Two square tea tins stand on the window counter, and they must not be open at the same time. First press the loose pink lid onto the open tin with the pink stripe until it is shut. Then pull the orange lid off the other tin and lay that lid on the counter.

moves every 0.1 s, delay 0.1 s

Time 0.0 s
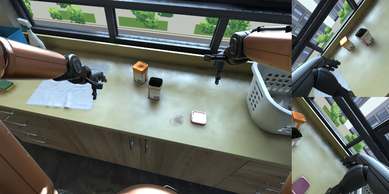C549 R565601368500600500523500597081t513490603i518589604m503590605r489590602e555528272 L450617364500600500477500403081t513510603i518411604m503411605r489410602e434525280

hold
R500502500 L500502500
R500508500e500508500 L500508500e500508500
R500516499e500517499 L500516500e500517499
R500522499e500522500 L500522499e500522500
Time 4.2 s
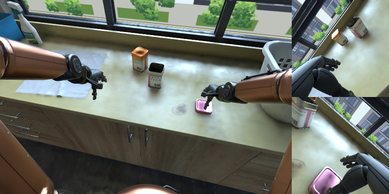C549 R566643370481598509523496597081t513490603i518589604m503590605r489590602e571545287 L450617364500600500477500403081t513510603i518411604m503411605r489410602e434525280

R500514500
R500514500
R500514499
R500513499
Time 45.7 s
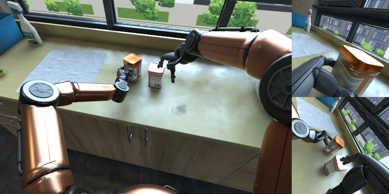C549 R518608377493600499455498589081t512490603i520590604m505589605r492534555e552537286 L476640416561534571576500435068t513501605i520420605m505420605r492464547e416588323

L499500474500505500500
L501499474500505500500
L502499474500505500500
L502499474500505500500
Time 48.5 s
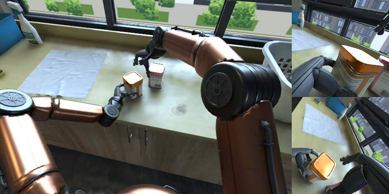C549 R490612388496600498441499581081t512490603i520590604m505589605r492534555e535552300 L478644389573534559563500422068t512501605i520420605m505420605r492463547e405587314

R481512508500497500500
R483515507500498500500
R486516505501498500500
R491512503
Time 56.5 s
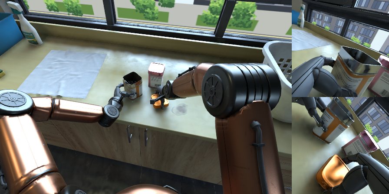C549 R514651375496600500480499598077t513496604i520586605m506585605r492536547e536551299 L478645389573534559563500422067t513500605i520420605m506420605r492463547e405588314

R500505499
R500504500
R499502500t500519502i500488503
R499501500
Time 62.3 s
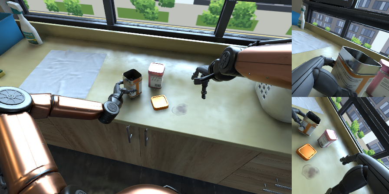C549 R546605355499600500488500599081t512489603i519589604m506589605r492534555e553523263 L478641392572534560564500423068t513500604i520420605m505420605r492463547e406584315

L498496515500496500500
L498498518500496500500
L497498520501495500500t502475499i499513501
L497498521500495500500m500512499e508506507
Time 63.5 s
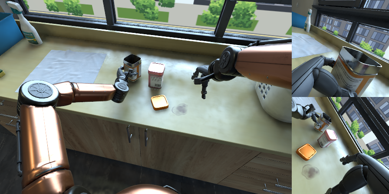C549 R546605355499600500488500599081t512489603i519589604m506589605r492534555e553523263 L478639421560534573577500436068t512500604i519420605m505420605r492463547e421589325

L508499523500497500500
L509500522500497500500
L510500522500498500500
L509500521500498500500t501475499m501512499
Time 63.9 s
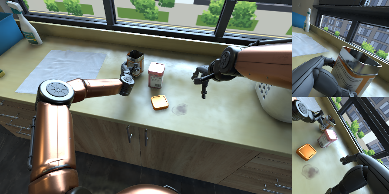C549 R546605355499600500488500599081t512489603i519589604m506589605r492534555e553523263 L482640431557534575580500439068t512500604i519420605m505420605r492463547e430593330

L509500519500498500500
L508500516500497500500
L507501514
L505502510501498500500
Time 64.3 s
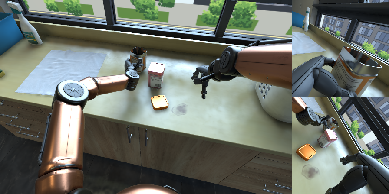C549 R546605355499600500488500599081t512489603i519589604m506589605r492534555e553523263 L485641439555535576581500442068t511500604i519420605m505420605r492463547e439597332

L504503506
L503506503500499500500
L502507502
L501507501
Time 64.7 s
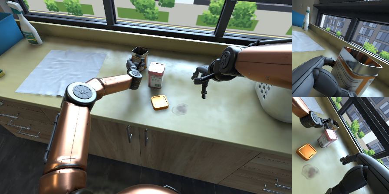C549 R546605355499600500488500599081t512489603i519589604m506589605r492534555e553523263 L487643441553534577582500443068t511500604i520420605m505420605r492463547e443600333

L501504501
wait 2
Lt502481500i500510501m500509500
Lt500494500i500503500m500503500
Lt500501500i500499500m500499500
L500500500t500503500i500497500m500497500
Lt500505500i499498501m500495500
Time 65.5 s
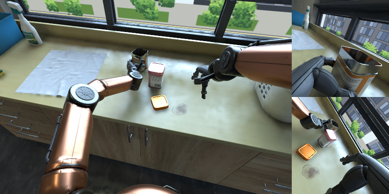C549 R546605355499600500488500599081t512489603i519589604m506589605r492534555e553523263 L487645442553534577582500443072t512503604i520418605m505418605r492463547e444601333

Lt500510499i500495500m500491500r500501504
Lt500508499i500494499m500493500r500503505
Lt500505499m500496500r500502506
Lt500501500i500497499r500501505
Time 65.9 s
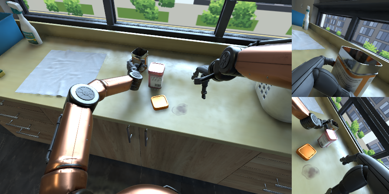C549 R546605355499600500488500599081t512489603i519589604m506589605r492534555e553523263 L487645442553534577582500443081t512512603i520411604m505410605r492466551e444601333

Li500499500r500500504
hold
hold
L498499497
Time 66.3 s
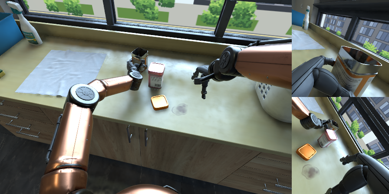C549 R546605355499600500488500599081t512489603i519589604m506589605r492534555e553523263 L487645442553534577582500443081t512511603i520411604m505410605r492466555e444601333

L496499494
L493498491
L491497487e480495495
L488495482
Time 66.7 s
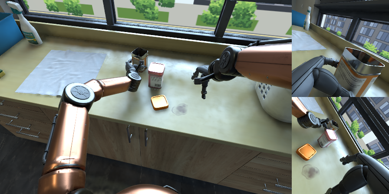C549 R546605355499600500488500599081t512489603i519589604m506589605r492534555e553523263 L484644438553534577582500443081t512511603i520410604m505410605r492466555e438599332

L485494479
L485493478499500501500
L485492478498500501500
L484490478497500502500
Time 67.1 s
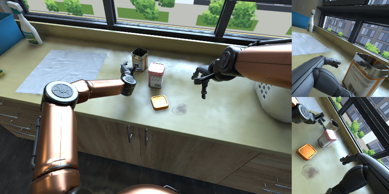C549 R546605355499600500488500599081t512489603i519589604m506589605r492534555e553523263 L478641428553536577583500444081t512511603i520410604m505410605r492466555e428592329

L484489478497500502500
L484487479497501502500
L484485480497501502500
L484484480497500502500
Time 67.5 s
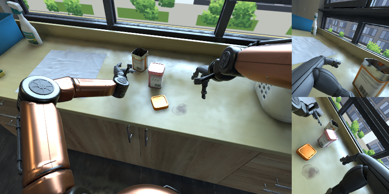C549 R546605355499600500488500599081t512489603i519589604m506589605r492534555e554523263 L470636419552541575582500443081t512511603i520410604m505410605r492466555e419582323

L484483481497500502500
L484481481497500502500
L484481481497500502500e487475482
L485479482497500502500e489474481
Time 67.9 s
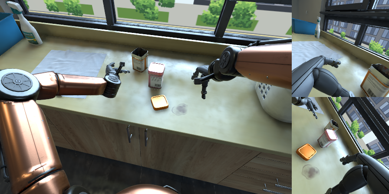C549 R546605355499600500488500599081t512489603i519589604m506589605r492534555e553523263 L463628410550546573582500443081t512511603i520410604m505410605r492466555e413571316

L485478483496500502500e493471480
L486477484497500502500
L486478485497500502500
L488481488497500502500
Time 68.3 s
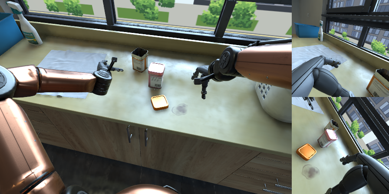C549 R546605355499600500488500599081t512489603i519589604m506589605r492534555e553523263 L456619403549551571582500443081t512511603i520410604m505410605r492466555e411558307

L491484491
L495489494499500501500
L497493496
L498496498
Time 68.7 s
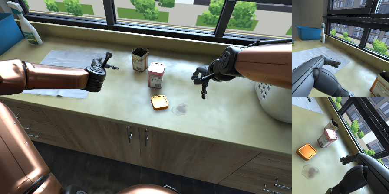C549 R546605355499600500488500599081t512489603i519589604m506589605r492534555e553523263 L454614400548553570582500443081t512511603i520410604m505410605r492466555e411552302

hold
hold
hold
hold
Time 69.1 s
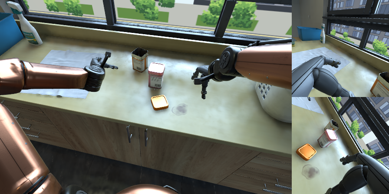C549 R546605355499600500488500599081t512489603i519589604m506589605r492534555e553523263 L453613400548553570582500443081t512511603i520410604m505410605r492466555e411551302

hold
hold
hold
hold
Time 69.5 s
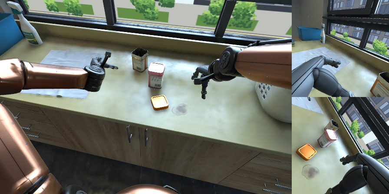C549 R546605355499600500488500599081t512489603i519589604m506589605r492534555e553523263 L453613400548553570582500443081t512511603i520410604m505410605r492466555e411551302

done
